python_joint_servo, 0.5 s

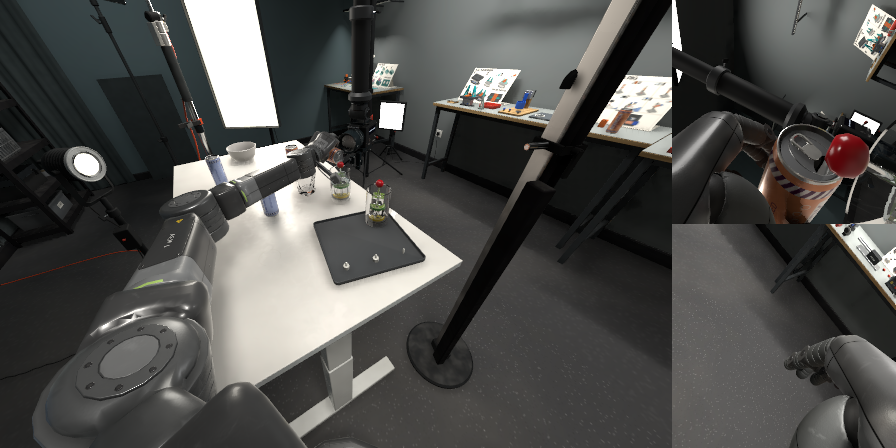R joints 29 110 10 108 108 -82 20, 356 -429 300, 0 0 -100, 100 0 0, 96, tips 15 -12 123, 21 106 124, 4 106 125, -13 107 122, -28 104 102. L joints 78 64 -71 67 3 -22 51, 690 599 155, 62 53 -58, -73 12 -68, 42, tips 15 -16 124, 24 -72 125, 6 -75 125, -10 -42 56, -22 -41 51. Torso joints 261. Base. Head 39 36. Camera 93 56 462, 59 52 -62, 63 -77 -4
right.servo_j([0.500, 1.915, 0.181, 1.876, 1.883, -1.432, 0.351])
right.gripper.move(0.096)
right.move_thumb(0.015, -0.012, 0.123)
right.move_index(0.021, 0.106, 0.124)
right.move_middle(0.004, 0.106, 0.125)
right.move_ring(-0.013, 0.107, 0.122)
right.move_little(-0.028, 0.104, 0.102)
left.servo_j([1.353, 1.119, -1.234, 1.168, 0.056, -0.392, 0.896])
left.gripper.move(0.042)
left.move_thumb(0.015, -0.016, 0.124)
left.move_index(0.024, -0.072, 0.125)
left.move_middle(0.006, -0.075, 0.125)
left.move_ring(-0.010, -0.042, 0.056)
left.move_little(-0.022, -0.041, 0.051)
torso.move(0.261)
base.move(0.000, 0.000, 0.000)
head.move(0.689, 0.623)

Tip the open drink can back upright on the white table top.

left.gripper.move(0.027)
left.move_thumb(0.017, -0.043, 0.119)
left.move_index(0.023, -0.060, 0.122)
left.move_middle(0.006, -0.062, 0.121)
left.move_ring(-0.011, -0.042, 0.056)
left.move_little(-0.021, -0.041, 0.052)
head.move(0.687, 0.621)
